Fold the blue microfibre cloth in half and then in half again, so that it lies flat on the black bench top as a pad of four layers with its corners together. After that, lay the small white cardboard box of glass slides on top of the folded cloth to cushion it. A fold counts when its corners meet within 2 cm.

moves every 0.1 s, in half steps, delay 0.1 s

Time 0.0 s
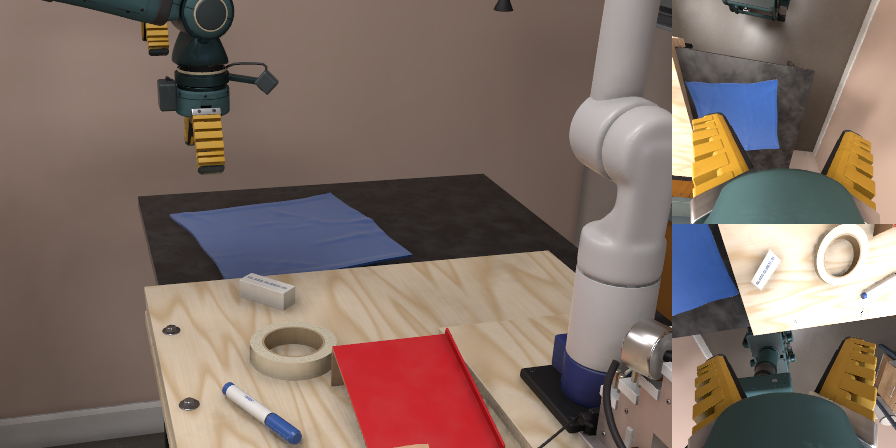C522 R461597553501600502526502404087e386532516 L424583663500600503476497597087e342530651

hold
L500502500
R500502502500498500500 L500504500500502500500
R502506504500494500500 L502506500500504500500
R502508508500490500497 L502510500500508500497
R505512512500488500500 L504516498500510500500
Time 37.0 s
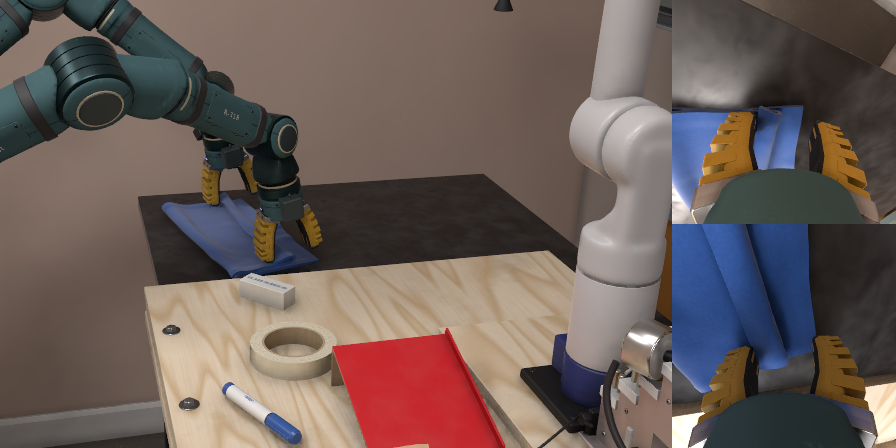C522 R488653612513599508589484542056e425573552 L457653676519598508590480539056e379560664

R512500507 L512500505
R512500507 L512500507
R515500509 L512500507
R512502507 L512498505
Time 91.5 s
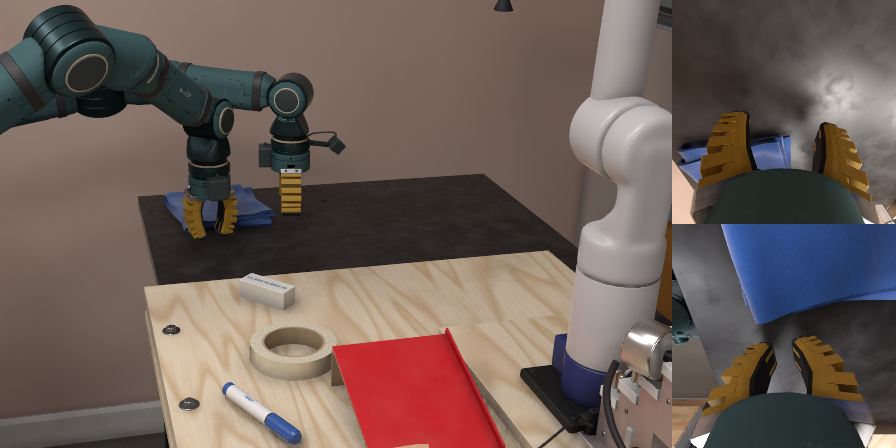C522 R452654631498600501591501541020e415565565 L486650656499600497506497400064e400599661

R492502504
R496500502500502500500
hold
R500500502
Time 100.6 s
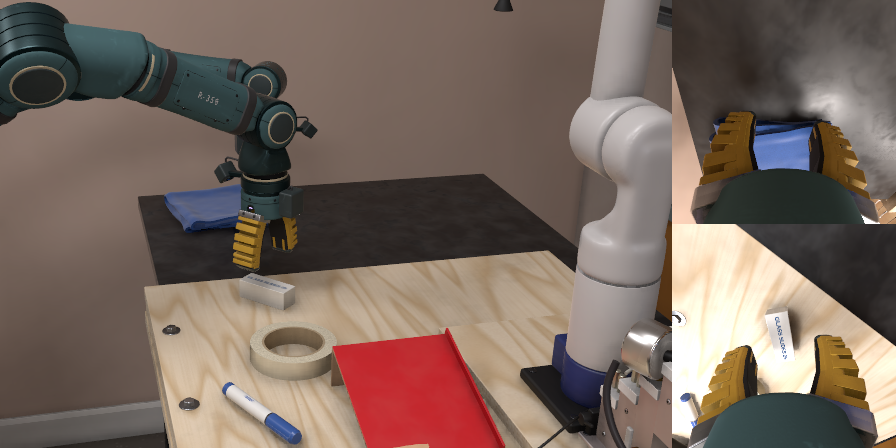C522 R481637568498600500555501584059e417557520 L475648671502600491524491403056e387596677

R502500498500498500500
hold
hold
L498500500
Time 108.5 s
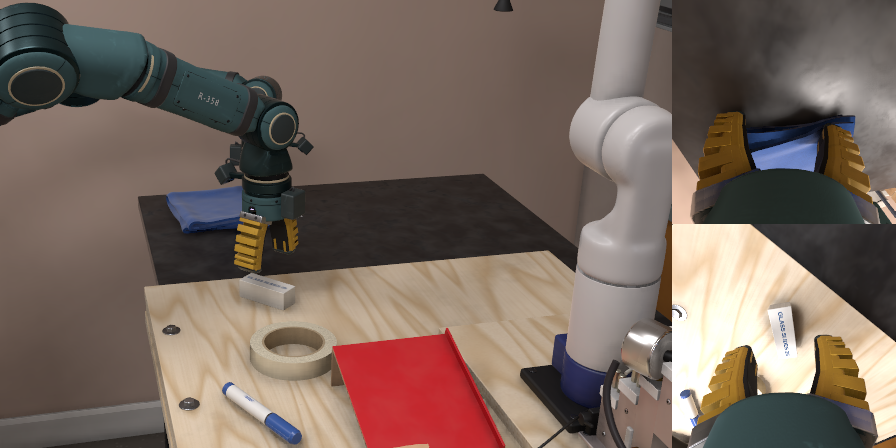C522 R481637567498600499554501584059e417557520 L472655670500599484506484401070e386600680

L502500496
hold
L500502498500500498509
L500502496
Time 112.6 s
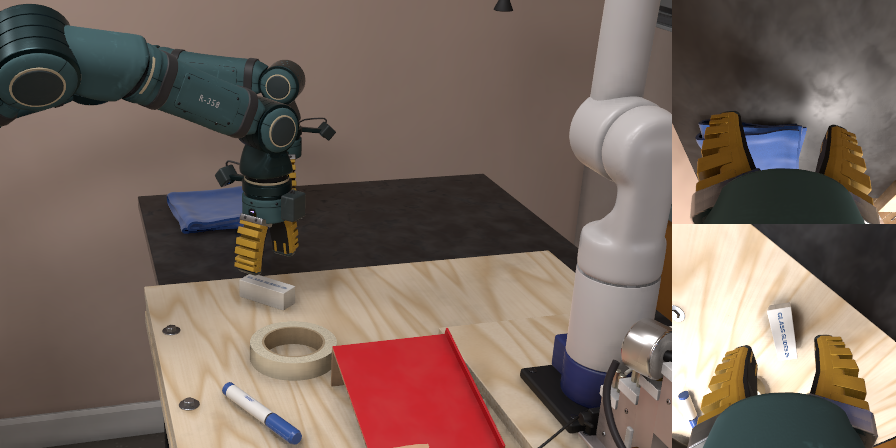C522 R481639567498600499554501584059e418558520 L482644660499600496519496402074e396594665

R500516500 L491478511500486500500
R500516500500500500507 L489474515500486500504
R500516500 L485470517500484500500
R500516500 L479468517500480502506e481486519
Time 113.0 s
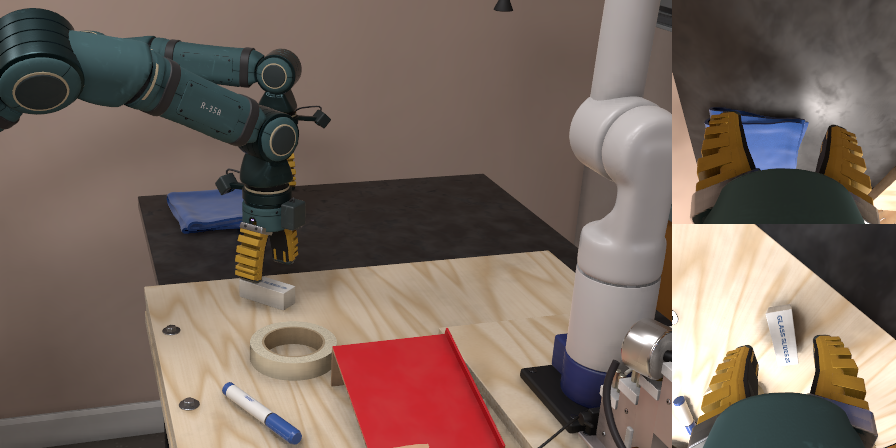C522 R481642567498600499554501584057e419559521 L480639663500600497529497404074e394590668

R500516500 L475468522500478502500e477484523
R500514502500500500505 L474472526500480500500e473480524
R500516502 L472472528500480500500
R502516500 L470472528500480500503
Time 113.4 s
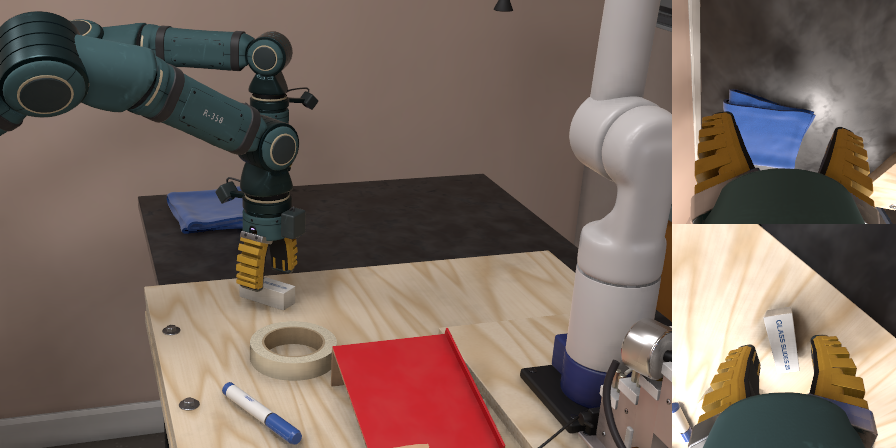C522 R481645568498600499554502584054e420561521 L474632668500600497543497410081e388586673

R502514500 L468468530500478500500
R502514498 L466470532500478500500
R500512500 L466474534500480500500
R500510500 L466476536500480500503
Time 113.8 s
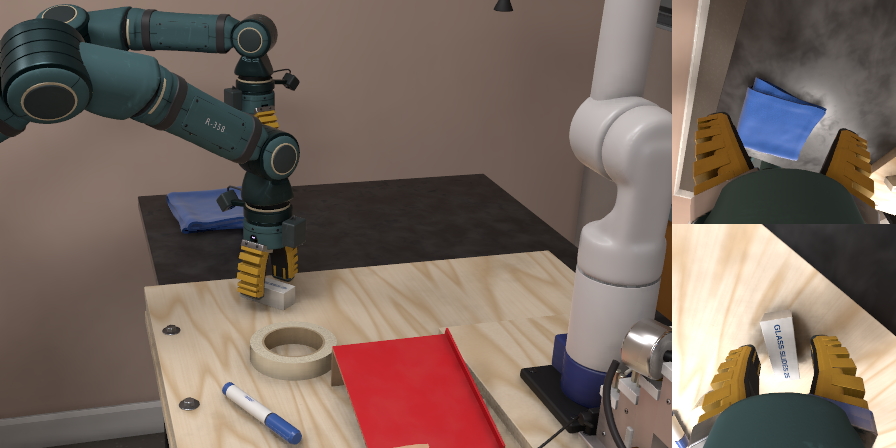C522 R482648568498600499554502584054e421562521 L467626675501600497557497418084e381580678

R500508500 L464476536498480502500
L462476538500480502500
R500502500 L460480539500480500500
R500500500500502502490 L458480541500478500500e457484523
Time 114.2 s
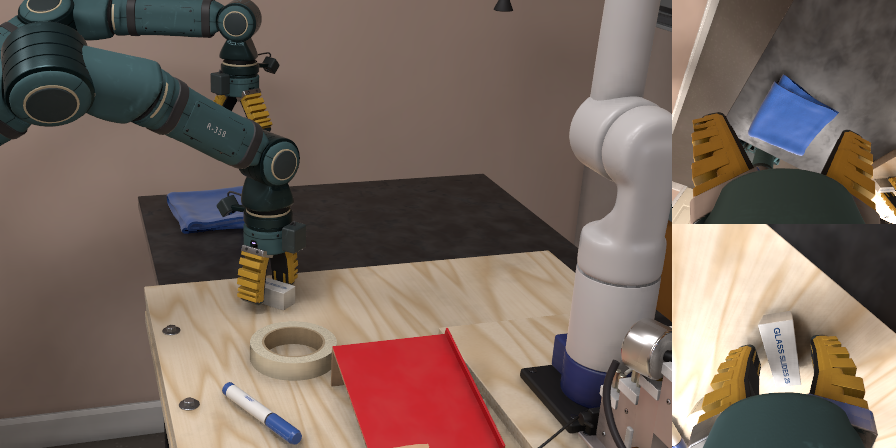C522 R482650568498600499554501584054e421562521 L459621683501600497569498428087e373575682

L456480539500480500500
R500500500500500500500 L454480537500480500500
L454480537500478500500
L458482537500478500500
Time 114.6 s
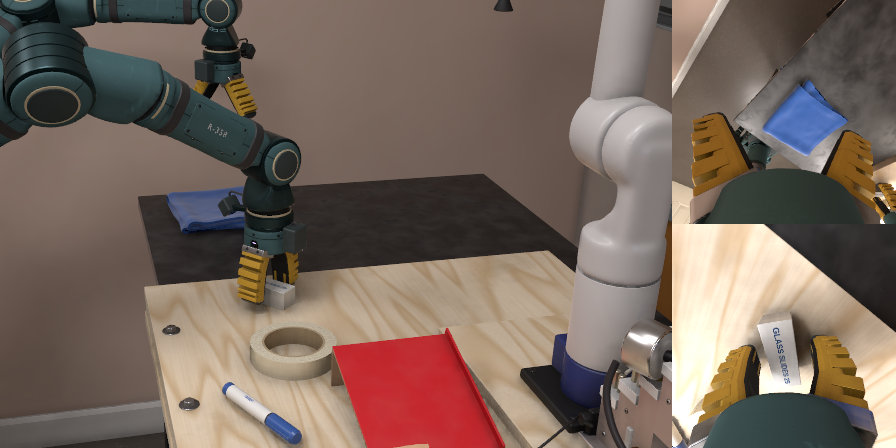C522 R481650568498600499554502584048e421563521 L450617692502600498579497439087e363571686

R500500500500500500487 L458486537500480502500
R500500500500500500483 L458488535500480502500
R500500500 L460490531500482500500
R500500500500500500494 L464492526500484500500
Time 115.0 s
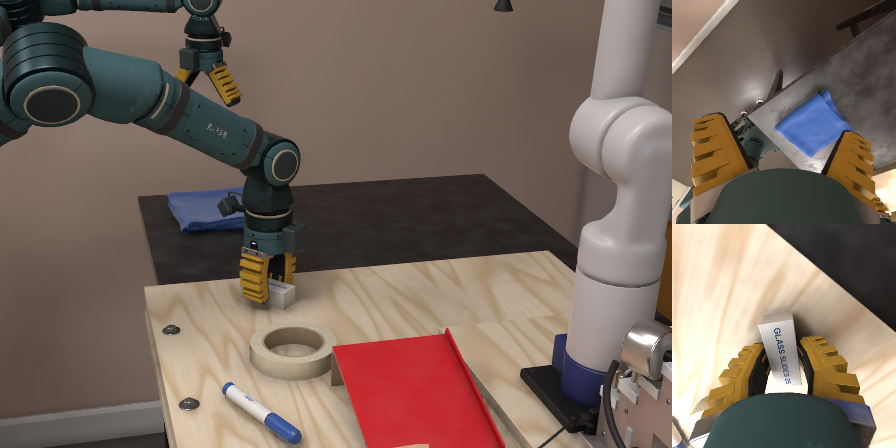C522 R481650567498600499554502584030e421562521 L440614699502600498588498452087e355567688

L469494524500486500500
L475496520500488500500e478496507
L481496515500490500500
R500502500500500500494 L485498513500492500500
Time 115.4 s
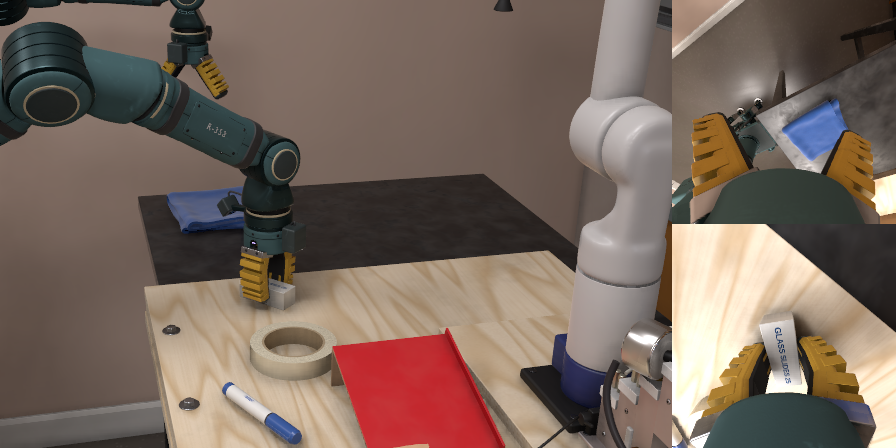C522 R481650567498600499554502584029e421562521 L434612704502600498592497461087e350565689

L491498509500496500500
L494500504500498502500
hold
hold
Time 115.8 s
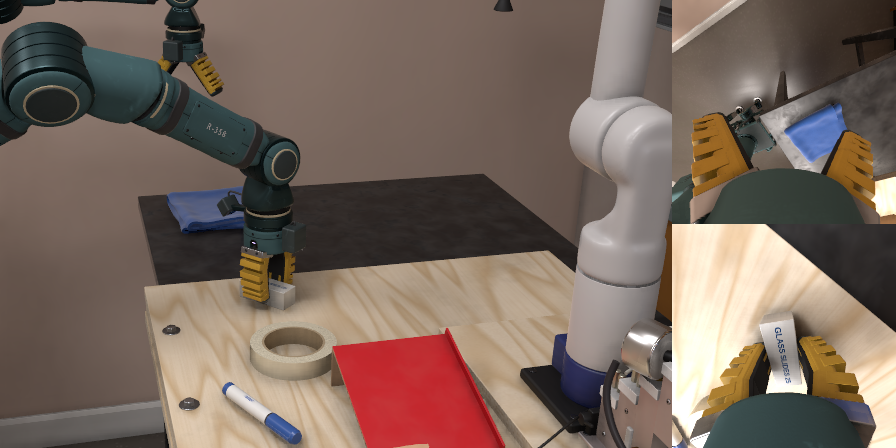C522 R481650567498600499554502584029e421562521 L432612706502600498593498464087e349565689

R500500500
hold
R500496500500500500506
R500494500
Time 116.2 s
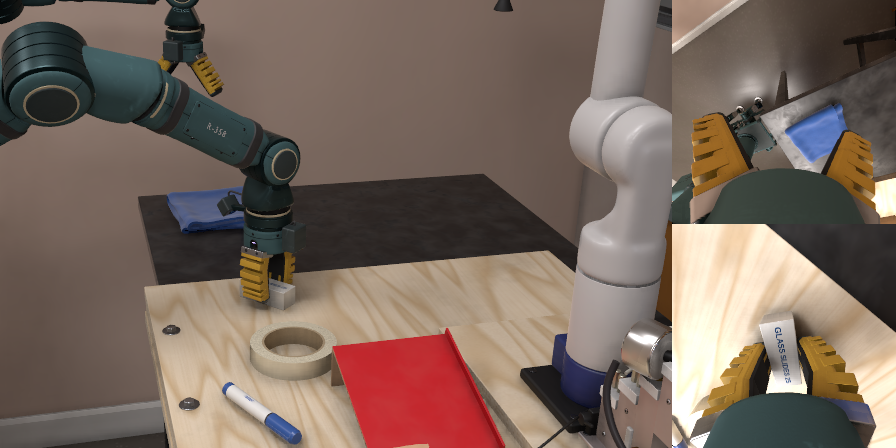C522 R481650567498600499554502584029e421562521 L432612706502600498593498464087e349565689

R500492502
R500490502
R498486504500502500500
R498482504500504500500
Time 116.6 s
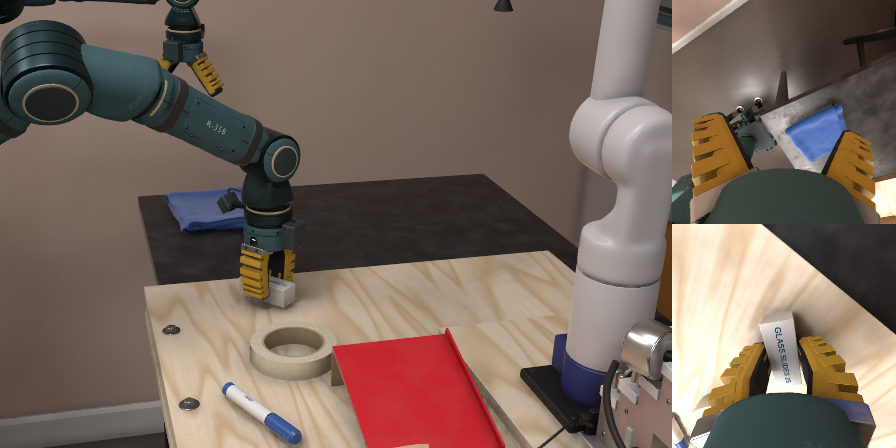C522 R481648568498600499554502584029e420561521 L432612706502600498593498464087e349565689

R496482504500504500500
R496482506500506500500
R495482512500506500500
R493482516500508500500
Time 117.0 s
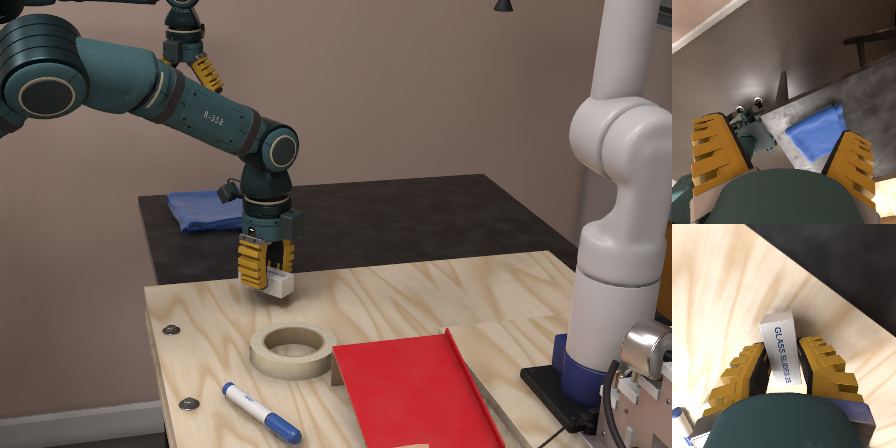C522 R481644569498600500557502582029e419560522 L432612706502600498593498464087e349565689

R491482523500510500500
R492482525500510500500
R488482533500510500500
R484484539500512500500
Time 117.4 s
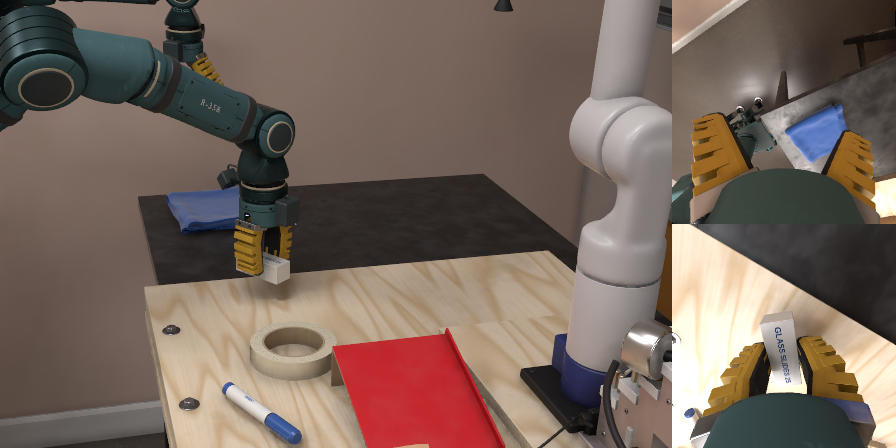C522 R479640574498600500563502578029e418558525 L432612706502600498593498464087e349565689

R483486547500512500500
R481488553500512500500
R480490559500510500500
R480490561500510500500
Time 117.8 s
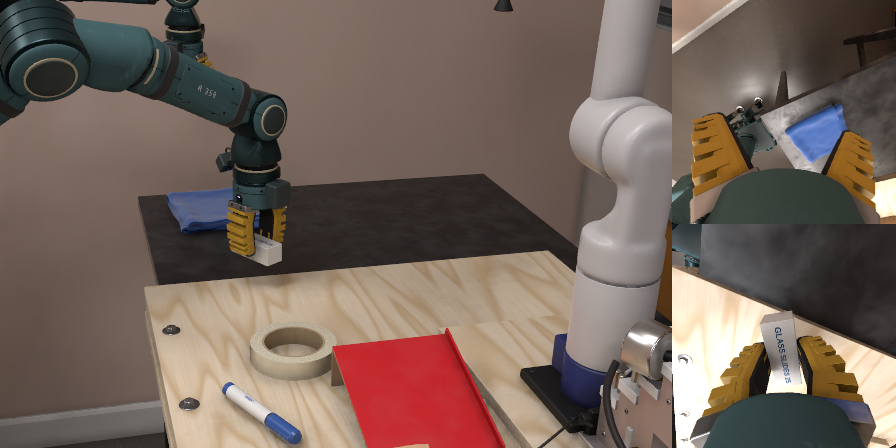C522 R475638584498600500570502572029e417557531 L432612706502600498593498464087e349565689

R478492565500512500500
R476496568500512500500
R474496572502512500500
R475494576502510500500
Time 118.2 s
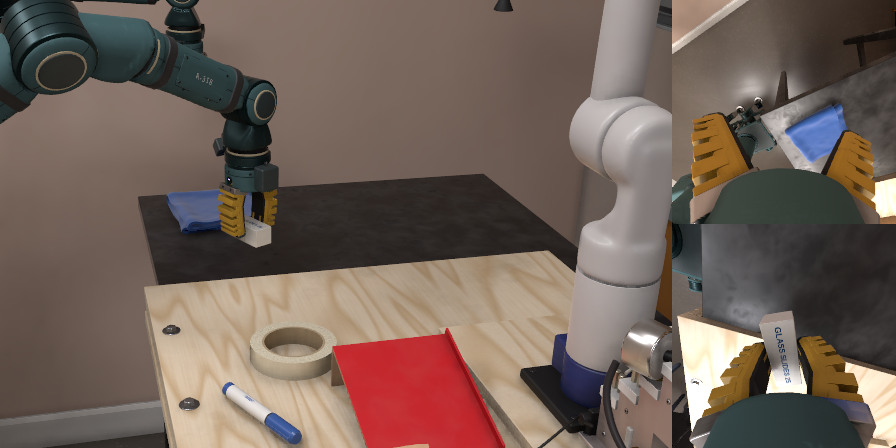C522 R471637599498600500575502566029e417557541 L432612706502600499593498464087e349565689

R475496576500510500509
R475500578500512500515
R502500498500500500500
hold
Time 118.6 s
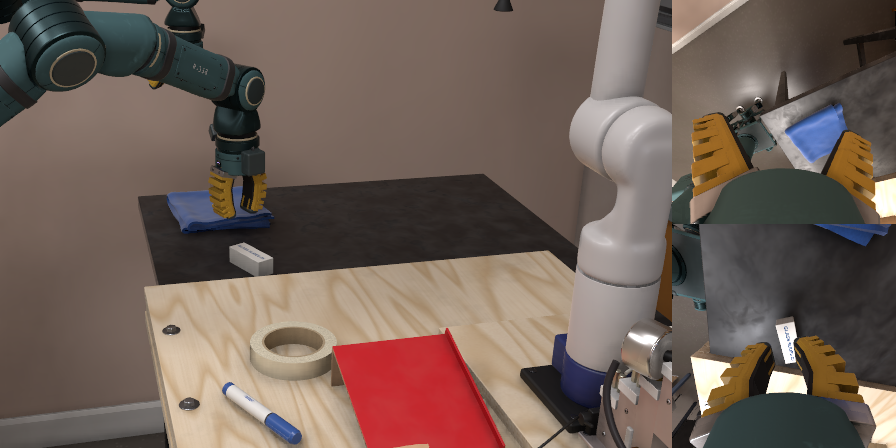C522 R466636614498600501580502560026e417559548 L432612706502600498593498464087e349565689

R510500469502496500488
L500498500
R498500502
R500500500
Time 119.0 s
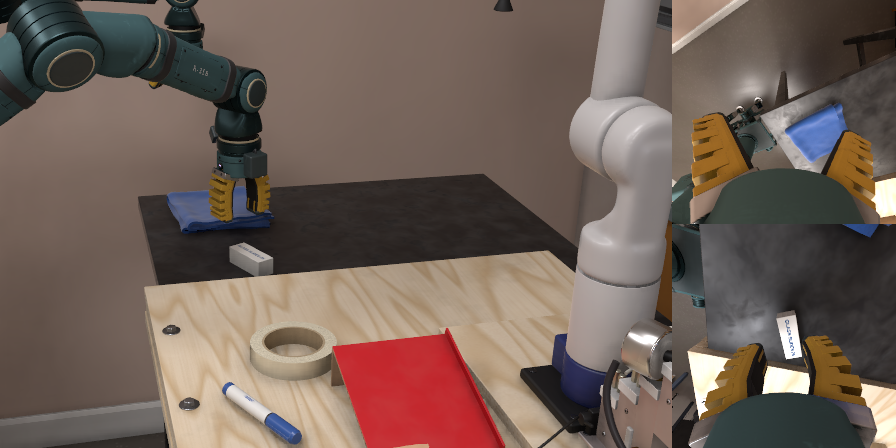C522 R467636609498600501578501562041e417558546 L432612706502600498593498464087e349565689

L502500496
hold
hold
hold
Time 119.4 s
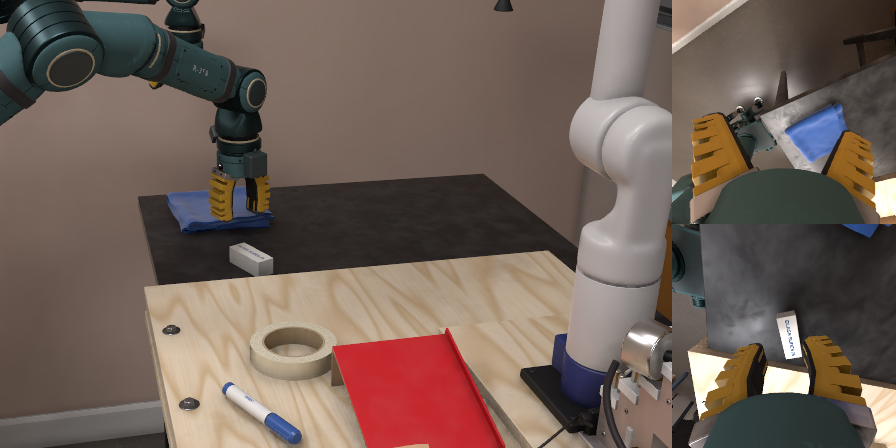C522 R467636609498600501578501562038e417558546 L432612706502600498593498464087e349565689

hold
R500502498500500500528
R502504500
R504506498498498500500
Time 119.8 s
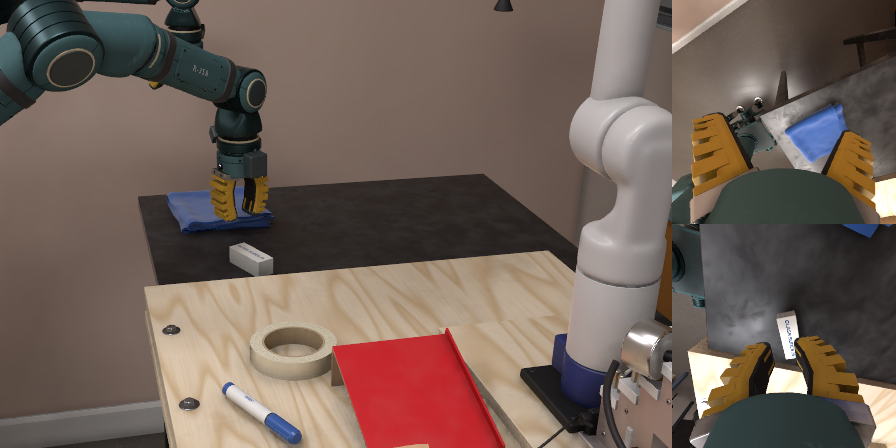C522 R467636609498600501578501562025e417558546 L432612706502600498593498464087e349565689

R506510496
R506514496
R508516496
R508518496500498500500
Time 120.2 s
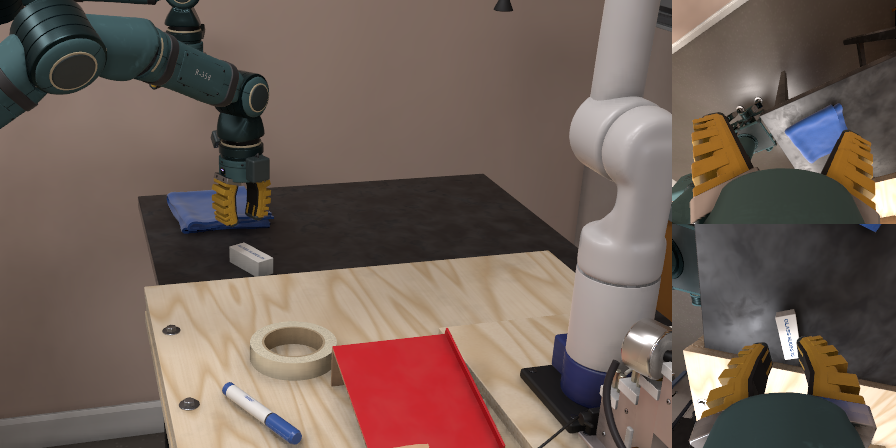C522 R469638608498600500578502563052e418560546 L432612706502600498593498464087e349565689

R508518496
R508518498
R508520498500498500500
R506522496
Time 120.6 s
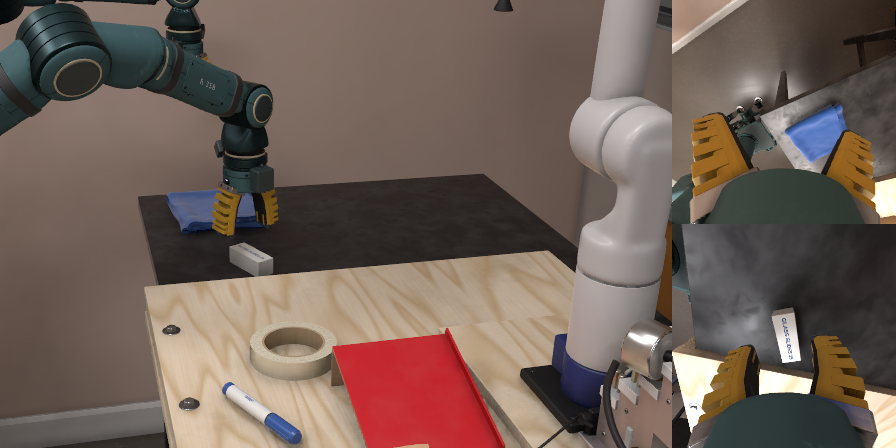C522 R470642607498600500577502564055e420562546 L432612706502600498593498464087e349565689

R504522496
R504520498
R504520498
R504520500
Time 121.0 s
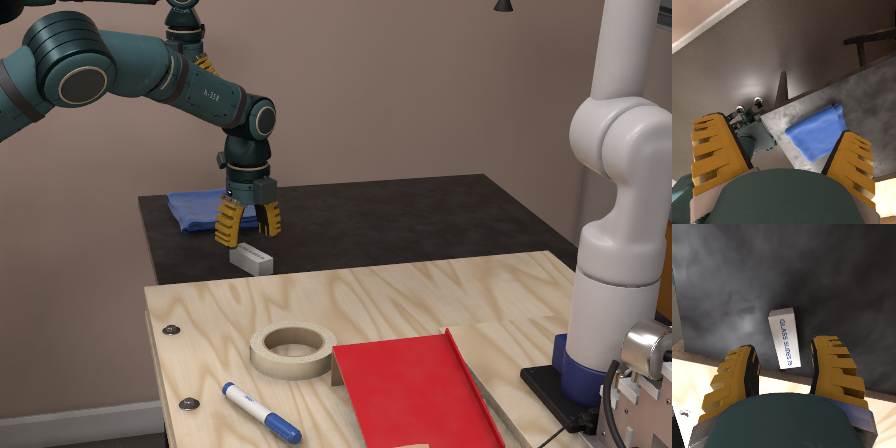C522 R471647606498600500577502564055e421564547 L432612706502600498593498464087e349565689

R504522500
R504520500
R502518498
R500516498
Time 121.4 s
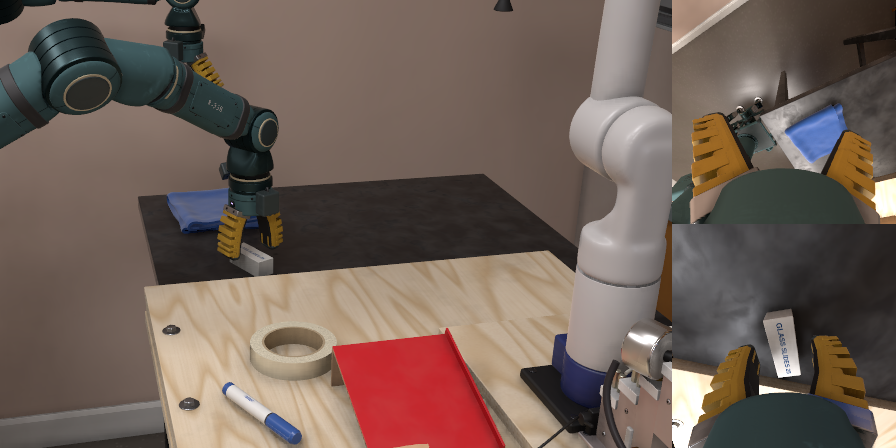C522 R472651606497600500577502564055e422566547 L432612706502600498593498464087e349565689

R500514500
R500510500
R500506500
R500504500
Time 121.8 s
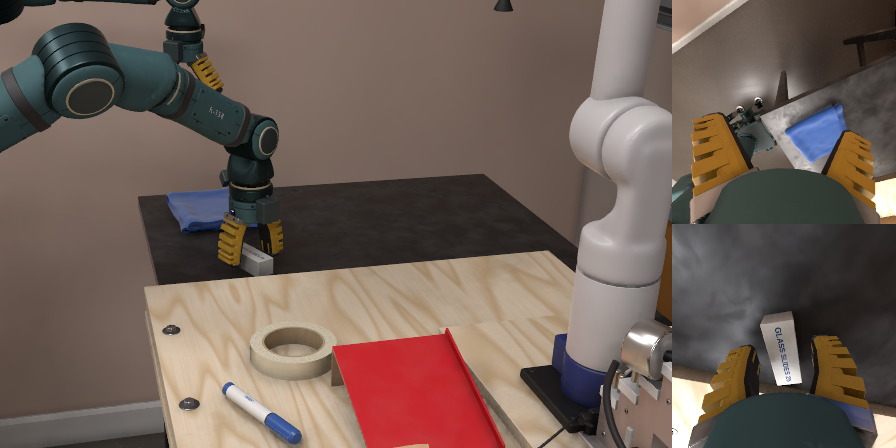C522 R472654606497600500577502564055e423567548 L432612706502600498593498464087e349565689

R500502500500500500491
R500500500
hold
hold
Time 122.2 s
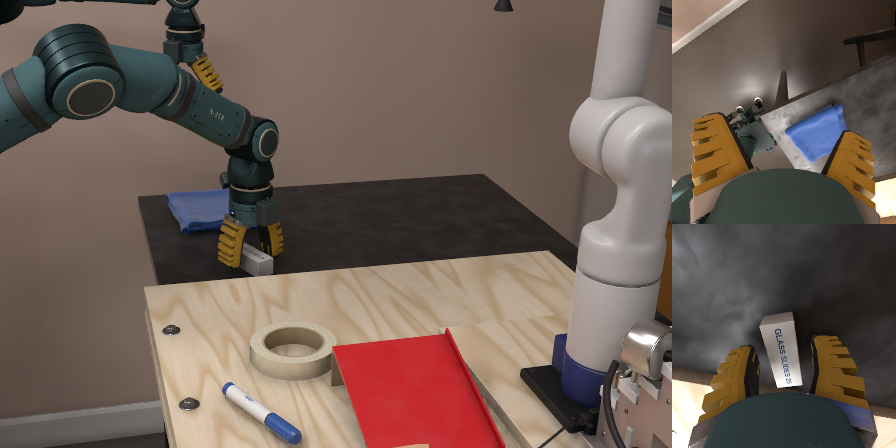C522 R472654606497600500577502564055e423568548 L432612706502600498593498464087e349565689

hold
hold
R500500500500500500492
hold
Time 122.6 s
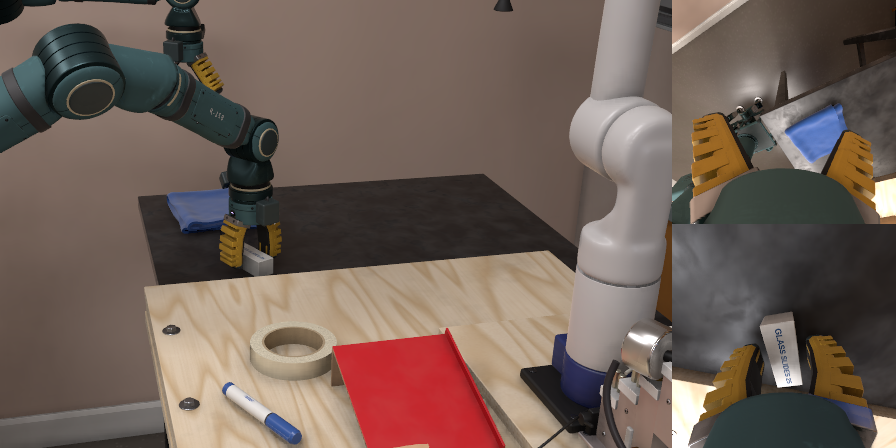C522 R472654606497600500577502564041e423568548 L432612706502600498593498464087e349565689

R500500500500500500492
hold
R500500500500500500491
hold
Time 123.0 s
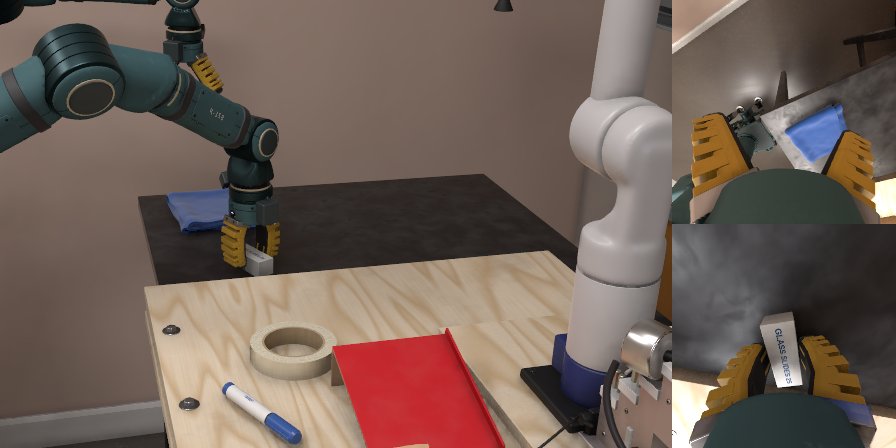C522 R472654606498600500577502564030e423567548 L432612706502600498593498464087e349565689

hold
hold
R500500500500500500490
hold
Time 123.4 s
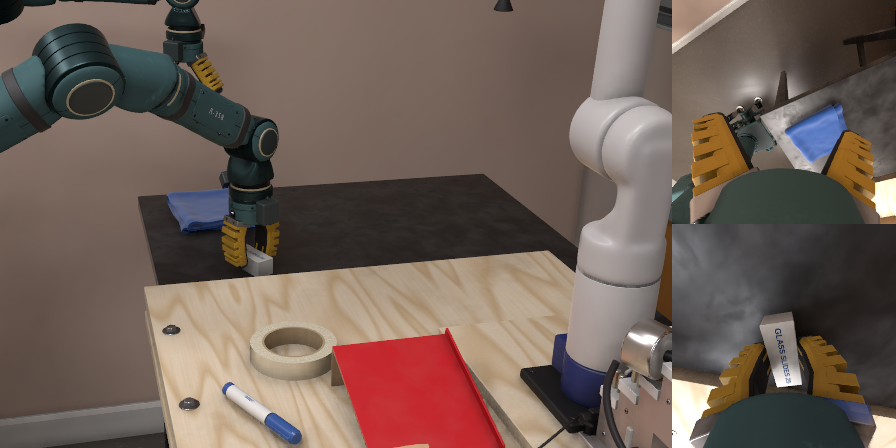C522 R472654606498600500577502564028e423567548 L432612706502600498593498464087e349565689

hold
R500502500500500500490 L500500500
hold
hold
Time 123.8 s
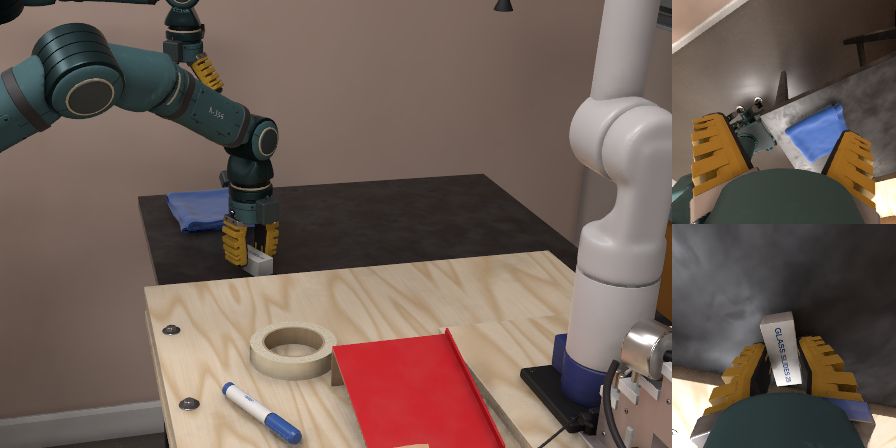C522 R472654606498600500577502564027e423567548 L432612706502600498593498464087e349565689

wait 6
R500502500
R500500500
R500496500
R498492500500500500490
R498488502
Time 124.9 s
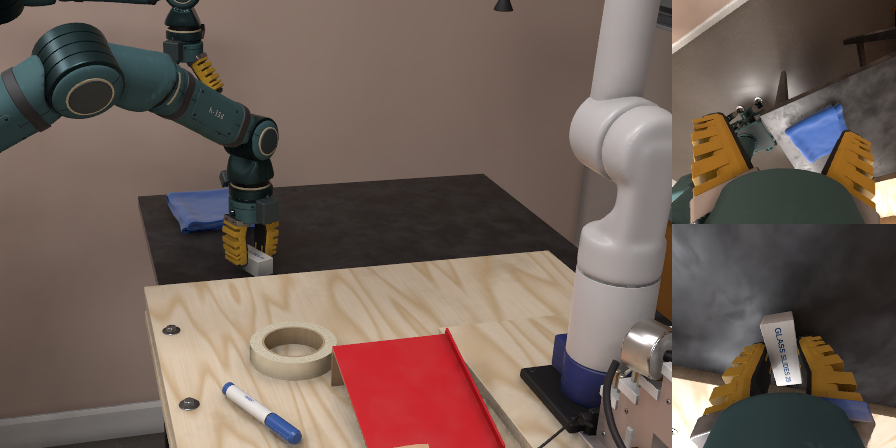C522 R472653606498600500577502564027e422567547 L432612706502600498593498464087e349565689

R498488504
R498488506500502500500
R497486510500504500500
R495484512500504500500
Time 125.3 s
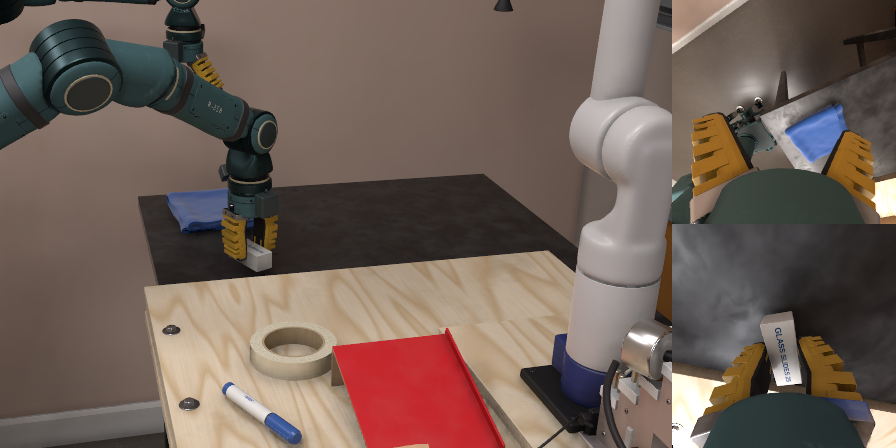C522 R471651607498600500578502563027e422566548 L432612706502600498593498464087e349565689

R495484516500504500500
R493486520500506500500
R492486525500508500500
R490484529500506500500
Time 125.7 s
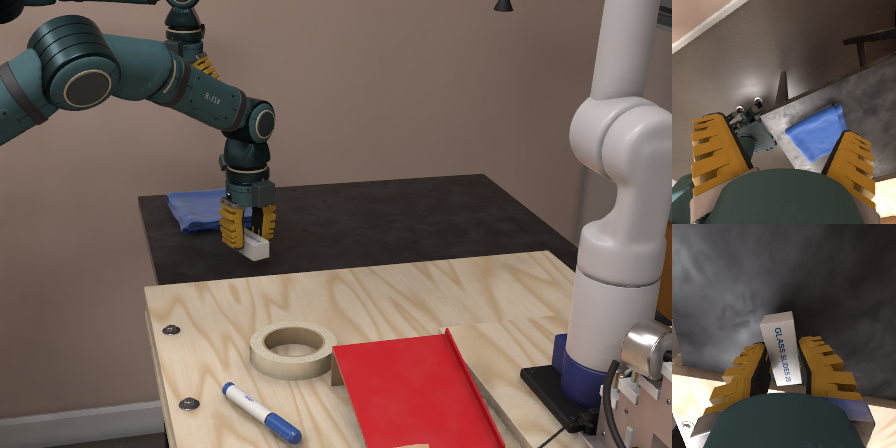C522 R470648611498600500580502560027e421565551 L432612706502600498593498464087e349565689

R488484535500506500500
R486488539500508500500
R485492545500508500500
R485494547500506500500
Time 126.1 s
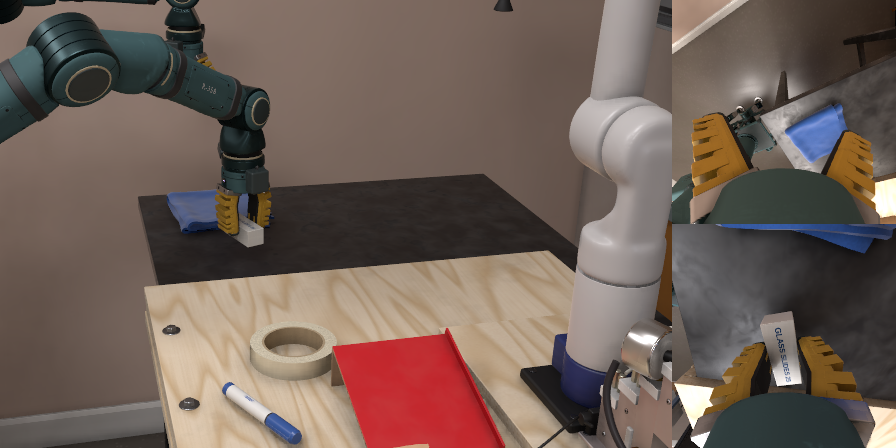C522 R467645620498600500583502555027e419566556 L432612706502600498593498464087e349565689

R483496549500506500500
R483496551500508500500
R481496555500508498500
R481498555500508498500
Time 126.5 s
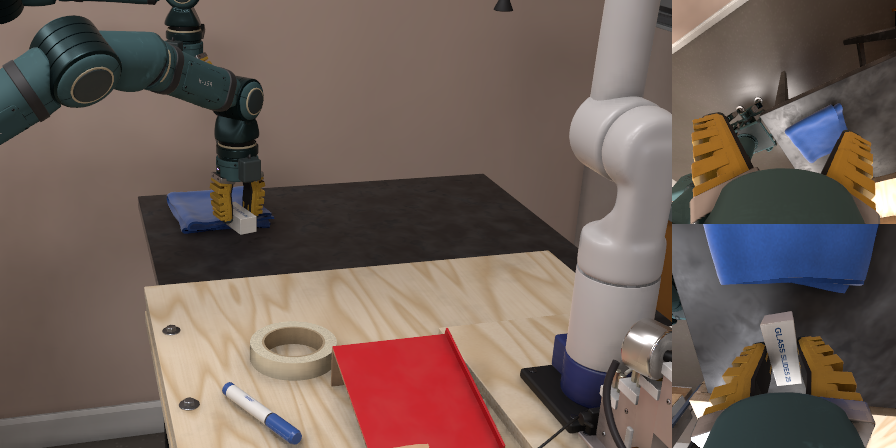C522 R464644631498600500586502551027e417568565 L432612706502600499593498464087e349565689

R481498553502506500500
R481498551502506500500
R483498549500508500500
R483498549500508500500
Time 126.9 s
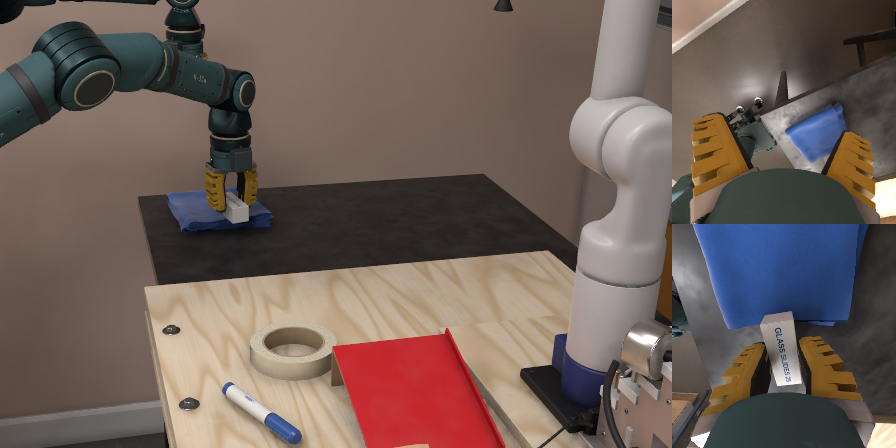C522 R460644642498600500589502546027e415572573 L432612706502600499593498464087e349565689

R485500547500506500500
R485502543500506500500
R487502543502508500500
R487502541502508500500
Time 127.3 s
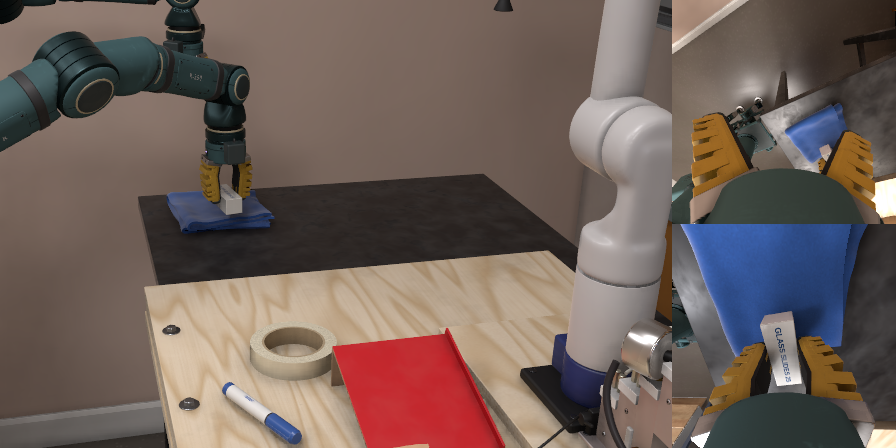C522 R457644652498600501591502541027e412577581 L432612706502600498593498464087e349565689

R488502537500506500500
R490500533500506500500
R494502526
R495504520500504498500
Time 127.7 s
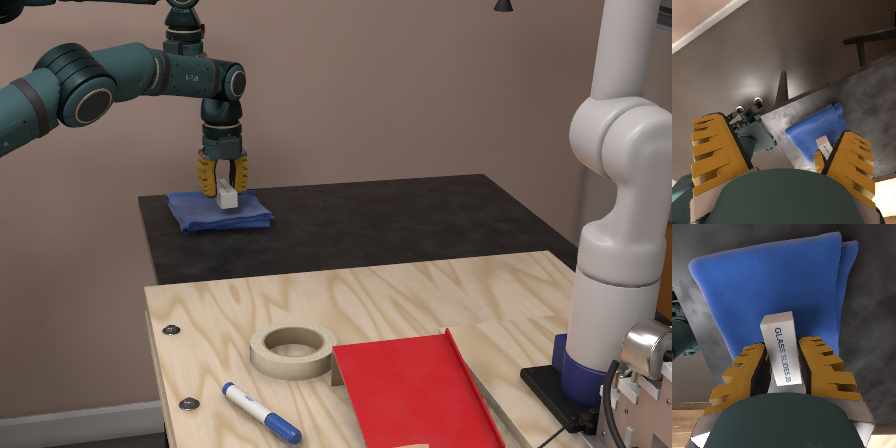C522 R455645659498600501593502538027e410583588 L432612706502600498593498464087e349565689

R497506514500504498500
R497504510500504500500
R499504508
R498504506
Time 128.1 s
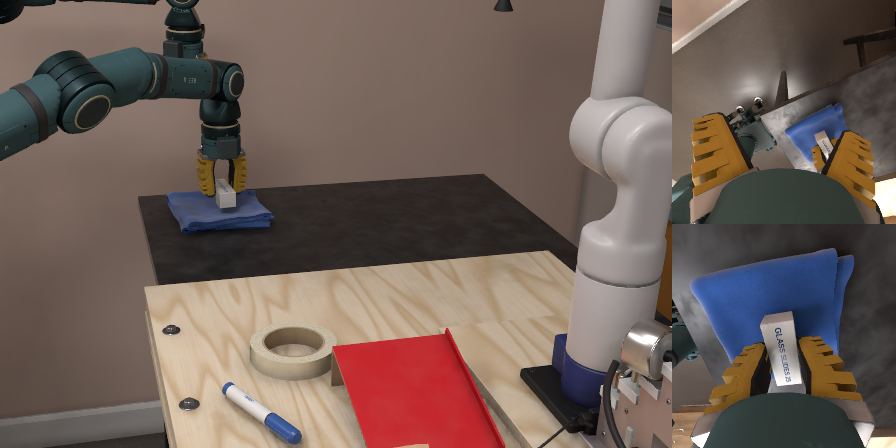C522 R454646661498600501594501535027e409586590 L432612706502600498593498464087e349565689

R498504504
R498502502
R500502500
R500502500
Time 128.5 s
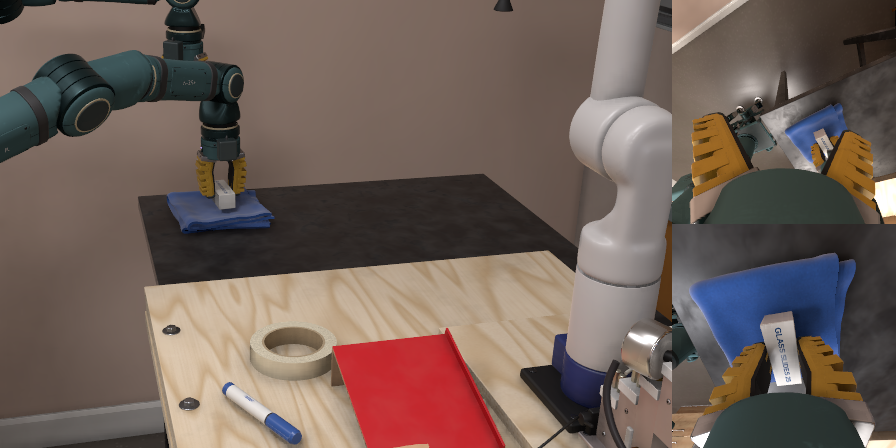C522 R454647662498600501594501535027e408586591 L432612706502600498593498464087e349565689

hold
R500500498
R500500498
hold
